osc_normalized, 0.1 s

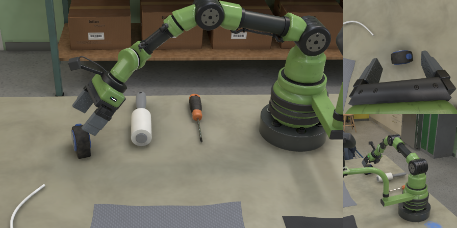R 532 64 97, 62 20 -76, 30 -95 0, 94. Camera 403 1077 756, -6 -84 -54, -100 6 2

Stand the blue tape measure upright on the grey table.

[0.030, 0.013, -0.083, 0.001, 0.000, -0.049, -0.99]
